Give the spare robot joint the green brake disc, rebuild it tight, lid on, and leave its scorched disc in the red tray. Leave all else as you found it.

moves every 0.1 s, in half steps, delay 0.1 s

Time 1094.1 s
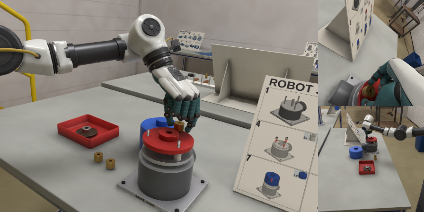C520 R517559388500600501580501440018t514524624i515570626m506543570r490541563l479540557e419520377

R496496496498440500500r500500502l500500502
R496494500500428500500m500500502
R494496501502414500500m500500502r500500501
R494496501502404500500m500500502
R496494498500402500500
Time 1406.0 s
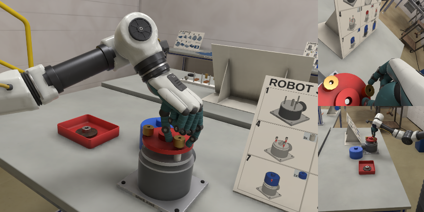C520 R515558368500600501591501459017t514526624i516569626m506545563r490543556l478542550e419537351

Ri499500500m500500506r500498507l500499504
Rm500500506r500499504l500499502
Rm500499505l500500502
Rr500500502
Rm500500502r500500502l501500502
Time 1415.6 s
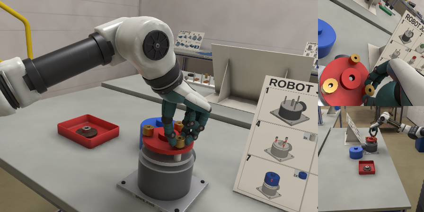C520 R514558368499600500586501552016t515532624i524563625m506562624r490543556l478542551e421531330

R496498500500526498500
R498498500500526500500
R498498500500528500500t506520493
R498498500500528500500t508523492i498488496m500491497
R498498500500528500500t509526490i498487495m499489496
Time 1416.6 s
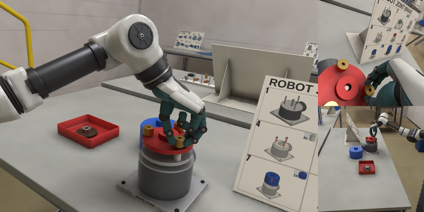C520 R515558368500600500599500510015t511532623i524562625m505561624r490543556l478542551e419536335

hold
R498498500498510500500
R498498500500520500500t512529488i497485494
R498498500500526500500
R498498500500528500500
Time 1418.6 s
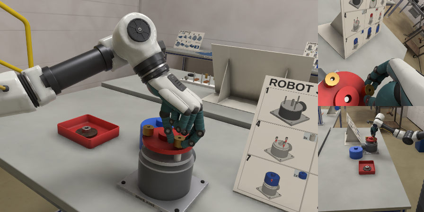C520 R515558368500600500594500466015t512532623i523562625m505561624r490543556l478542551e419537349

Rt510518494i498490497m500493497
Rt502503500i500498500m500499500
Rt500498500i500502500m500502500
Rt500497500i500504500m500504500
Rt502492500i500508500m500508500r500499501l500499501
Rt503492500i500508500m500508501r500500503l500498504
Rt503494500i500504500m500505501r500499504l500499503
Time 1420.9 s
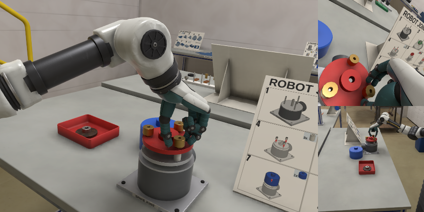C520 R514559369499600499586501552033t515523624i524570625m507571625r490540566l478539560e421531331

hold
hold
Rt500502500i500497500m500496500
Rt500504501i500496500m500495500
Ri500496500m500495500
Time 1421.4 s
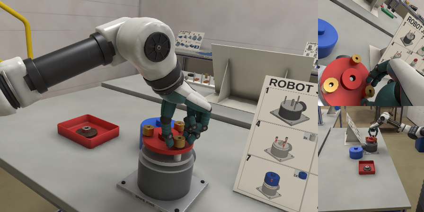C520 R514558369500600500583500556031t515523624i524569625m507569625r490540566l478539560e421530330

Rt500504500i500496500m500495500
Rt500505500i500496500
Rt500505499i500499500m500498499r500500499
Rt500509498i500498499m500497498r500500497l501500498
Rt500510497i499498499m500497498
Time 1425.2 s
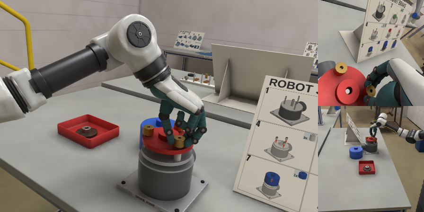C520 R515559369500600500600500497014t512532624i524558624m506563625r490543556l478542551e419537339

R498496496498528500500
R498496496498528500500t514533485m499481490
R498496496500524500500
R498496496500516500500
R498496496500512500500
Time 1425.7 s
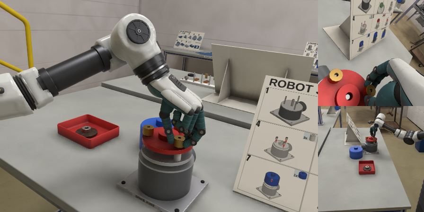C520 R515559369500600500597500475014t511532624i524558624m507563625r490543556l478542551e419538346

R498496496500510500500t516533484
R496496496500510500500
R496496496500510500500
hold
hold
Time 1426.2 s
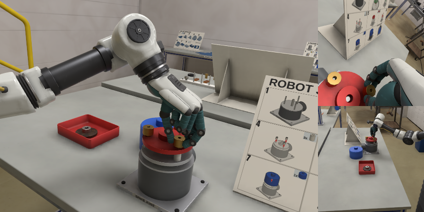C520 R515559369500600501595500468014t512532624i525559624m507563625r490543556l478542551e419537348

Rt512525490i497491497m499484493
R498496496t504509498i499497499m499494498
Rt500499500i500501500m500501500
Rt500497500i500503500m500503500
Rt501496500i500505500m500506500
R496496498500502500500t502492500i500510500m500509500r500498503l501498502
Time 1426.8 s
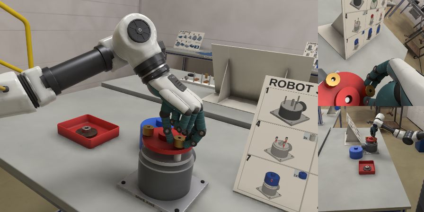C520 R515559368500600500594500467020t512529624i525562624m507565625r490543556l478542551e419537349

Rt503492500i499511501m500505500r500498506l500499503
Rt502496500i499506501r500499504l501498506
Rr500500503l500499503
Rr500500502l501498503
Ri500499500l500499503
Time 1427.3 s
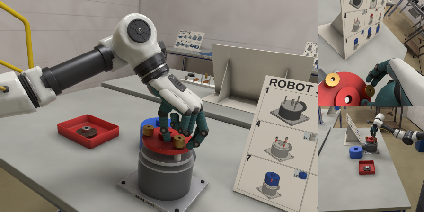C520 R515559368500600500594500466035t514522624i524572625m507571625r490541561l478540556e419537349

R496496498r500500502
R496498496500496500500r500500502
R498498496500472500500r500500502
R498498498500448500500r500500502
R498496498500434500500
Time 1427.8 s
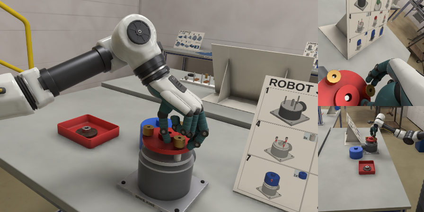C520 R515559368500600500597500477034t514522624i524571625m507571625r490541565l478539559e419538347

R496494498500430500500r500499501
R496494498500428500500
R496494500500428500500
R496494500502428500500
R496494500502432500500
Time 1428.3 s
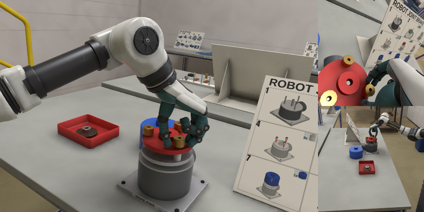C520 R514559368499600499593501536034t514522624i524571625m507571625r490540566l478539559e420534332

R496494498502456498500
R496496500
R496496498500496500500
hold
hold
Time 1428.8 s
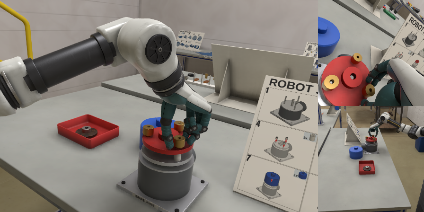C520 R514559368500600499581501559034t514522624i524571625m507571625r490540566l478539559e421530330

hold
Rt501504500i500495500m500495500
hold
Ri500495500m500495500
Rt500503500i500496500m500495500
hold
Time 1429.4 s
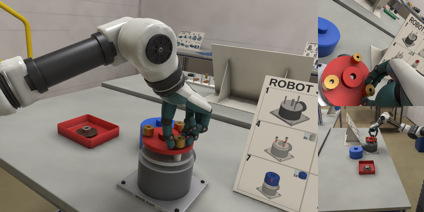C520 R514559368500600499581501559025t515526624i524566625m507566625r490540566l478539559e421530330

Rt500503500
Rt500503501i499499500m500499500
Rt500501500i499498499m500498499
Rt500504499i499496499m499496499r500501498l501501499
Rt501509497i499494498m499494498r500500497l501501497
hold
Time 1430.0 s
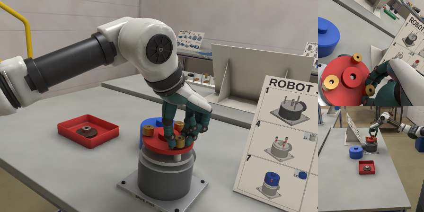C520 R514559368500600500581501559020t515529624i524564625m507563625r490540565l479539559e421530330

Rt501509497i499493498m500494498r500500497
Rr500500497l500500498
Rt500509498m500495498l500500498
Rr500500497l500500498
Rl500501498
hold
Rr500501498l500501498
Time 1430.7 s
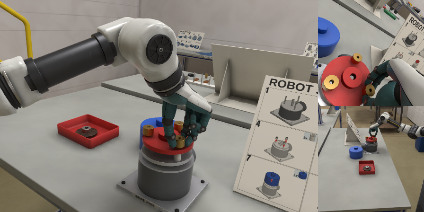C520 R514559368500600500581501559017t515530624i524563625m506561625r490540559l479540553e421530330

hold
Rt501513496i499491498m500493497l500501499
Rt503527490i498484495m500487494r500502499
Rt505540479i496477490m499480489
Rt505541478i496477490m499479489
Rt505541478i496476490m498478489r499501499
Rt506541478l500500499
R498494500m501479489
hold
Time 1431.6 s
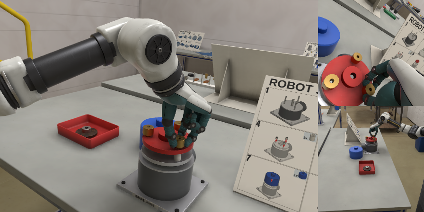C520 R514559368500600499581501559012t516533623i529559625m507560625r490543556l478542551e421530330

hold
hold
hold
R496494500500522500500
R496496498500544500500t506541477i491479490
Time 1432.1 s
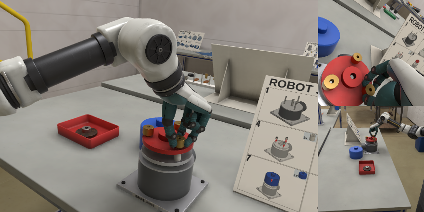C520 R514559368499600500581501558011t515532624i529557624m505559625r490543556l478542551e421530330

R496496498500556500500
R496494498500552498500
R499496494500536498500t513541478i496478490m501476487
hold
Rt518541477i496481490m501475486
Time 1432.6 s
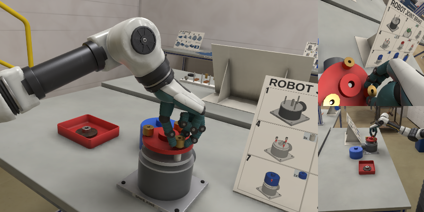C520 R514559369500600501597500525011t508533623i526555624m504561625r490543556l478542551e419535331

Ri492482490
Ri490481490
R498494498498512500500
R499496494498532502500t517541477i495479489
R499496492498540500500
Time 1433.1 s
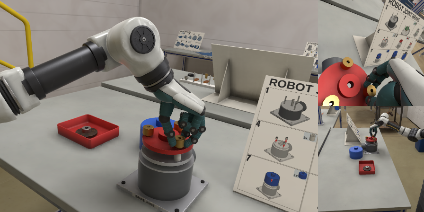C520 R514559369500600500598500521012t508533623i525557625m505561625r490543556l478542551e419535332

R499496492498534500500t519541477i495479489
R497496492498524500500
R497496492500520500500
R497496492500520500500t520542476
R497496492498520500500
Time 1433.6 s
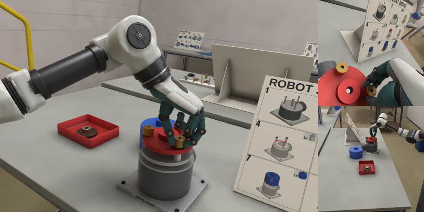C520 R515559369500600501600500499012t508533623i524557624m505562625r490543556l478542551e419537338

R497496492498518500500
Rt521542476i495478489
hold
R496496498500498500500
hold
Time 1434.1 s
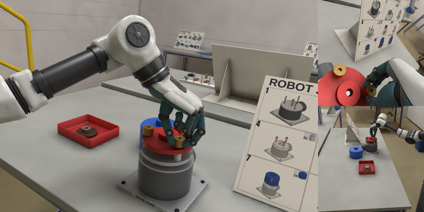C520 R515559369500600501600500492012t508533623i525557624m505562625r490543556l478542551e419538340

hold
hold
hold
R498496498500514500500
R498496498500522500500m500474485
R498496498500528500500
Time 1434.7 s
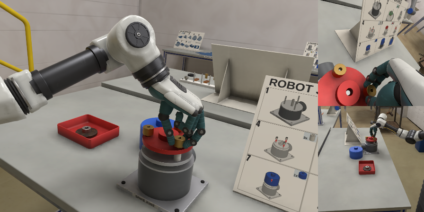C520 R515559369501600501600500491012t508533623i525557625m505562625r490543556l478542551e419538340

R498496498500526500500
R496496498500520500500
hold
hold
Rt519533485i496484492m500479489
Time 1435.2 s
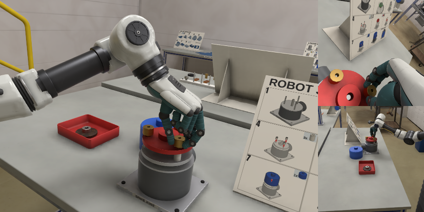C520 R515559369501600501597499476012t507533623i525556624m505562626r490543556l478542551e419538345

Rt507512497i498494498m500492497
Rt500499500i500501500m499501500
Rt500497500i499504500m498503500
Rt501495500i500505500m499504500
Rt505489500i499513500m500510499r500498503l500499504
Rt507490501i499513500m501508499r500499503l500499503
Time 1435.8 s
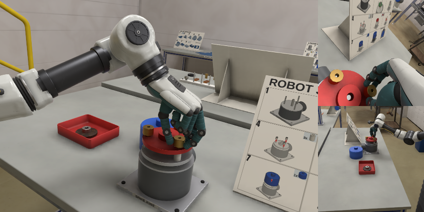C520 R515559369501600501597500475019t506530623i526561625m505566626r490543556l478542551e419538346

Rt506495501i498509500m501503499r500498506l501498506
R496496500500496500500t504500501i499502501l501500503
R498496500500484500500t502502501l500500503
R498496500500472500500m501499500r500500502l500500502
R498496500500478500500t501501500r500500502
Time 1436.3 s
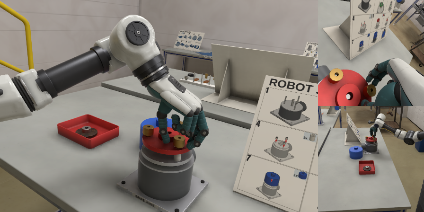C520 R515559369500600501598500479035t514522624i524571625m506572625r490541562l478540557e419538345

hold
R496496500r500500502l501500501
hold
hold
Rl500499501
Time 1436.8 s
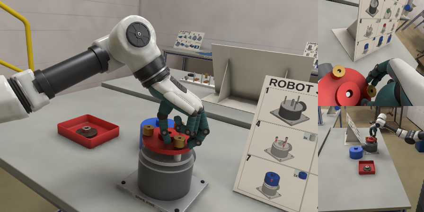C520 R515559369500600501599500488033t515523624i524571626m507571625r490541565l479540559e419538342

hold
R496486498
R496470498
R496458504500496500500
R498456516500490500500
R499466530500482500500
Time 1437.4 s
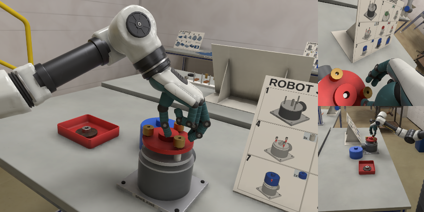C520 R515554369500600501599500490033t515523624i524571626m507571625r490541566l478539560e420536342

R500480542500476500500
R499490550500472500500
R499494552500470498500
R499494552500470500500
R501494550500470500500
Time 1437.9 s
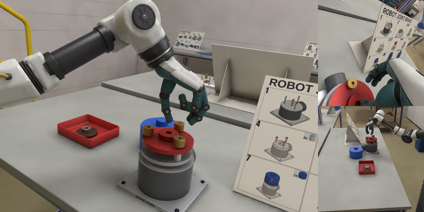C520 R515551381500600500599500512033t515523624i524571626m507571625r490541566l478539560e421534350

R502500544500476500500
R501514528500484498500
R497518514
R496510502500498500500
hold
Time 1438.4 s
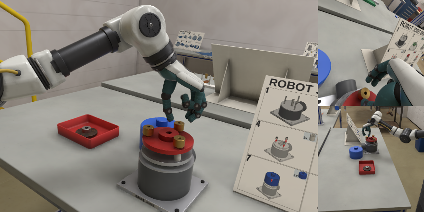C520 R516554389500600500596500527033t515523624i524571626m507571625r490541566l479539560e421532356

hold
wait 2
R496502500
R496506500
R496510500
R496508500
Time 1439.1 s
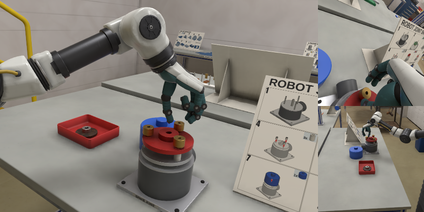C520 R516555389500600500596500526033t515523624i524571626m507571625r490541566l478539560e421532356

R496508500
R496506500
R496506498
R494508499
hold
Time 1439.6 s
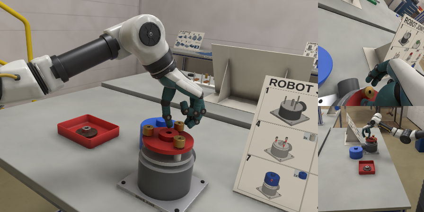C520 R516558389499600500596500526033t515523624i524571626m507571625r490541566l479539560e420533356

hold
hold
Rt500504501i500494500m500496501
R496494496
Rt500505500i500494500m500495500
Rt500502499i500498499m500499499
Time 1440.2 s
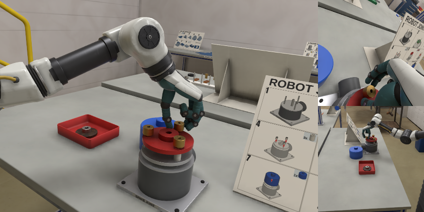C520 R516559389500600500596500527027t515526625i524567626m507569626r490541566l479539560e420534355

Rt501506498i499497499m500497499l500500499
Rt500503500i500499500m500497500l501500500
Rt500503500i500498500m500498500
Rt501507498i500496499m500498499r500500497l501501498
Rt501506498i499497499l500500497
Rt501506498i499497499
Rr500500497l500500498
Rt501514496i499494498m499495498l501501498
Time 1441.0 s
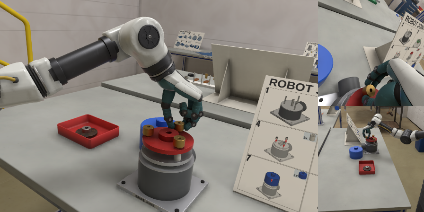C520 R516559389500600500596500526019t515530624i523563625m507564624r490541562l479539556e420534355

Rt502525491i498488496m499490496r500500497l501501498
Rt503530488i498485495m499487495r500501497l500501498
Rt503531486i498485494m500487494l500500498
Rt504535483i498483493m500486493r500501497l500500498
Rt504538480i497481492m499484492l500501498
Rt504539479i497480492m499483492r500501498
Rl500501499
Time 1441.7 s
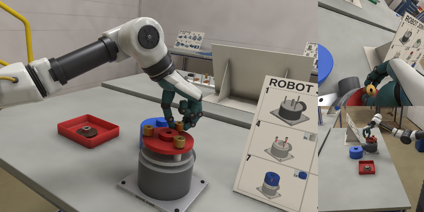C520 R516559389500600500596500526015t516532623i524561625m506563624r490542557l478541552e420534355

Rr500501499l500501499
hold
Ri494484493m498482491
R500494498500502500500
R500496498500518500500
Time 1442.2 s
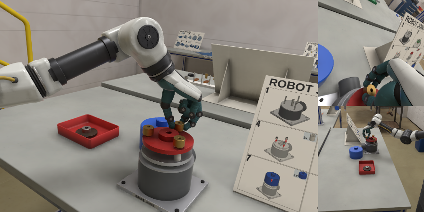C520 R515559389500600500596500526012t517533623i525558624m505563624r490543556l478542551e420534355

R500496496500536500500
R502496496500548500500
R501496494500550500500t504537480m502481490
R501496492500552498500
R501496490498548498500
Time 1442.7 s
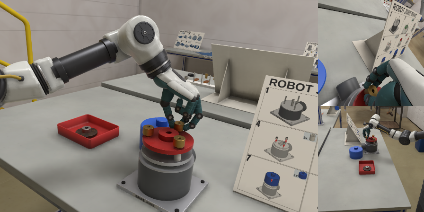C520 R516559390499600501600501496011t512534623i524555623m504565624r490543556l478542551e419534361

R499496490498534500500t509537480i497489494m500478489
R499496488
Rt512537481i497491496
hold
Rt513537480i498492497m501476489
R498496484498506500500
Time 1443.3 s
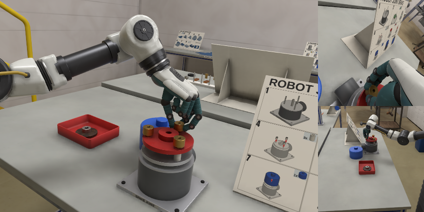C520 R516559390500600501598500478010t508534622i523553622m504566624r490543556l478542551e418533367

R498496484498512500500
R498496484498516500500t514537480m494477489
R498496482498518500500
R498496480498518500500t516537479m496476488
R498496478498518500500
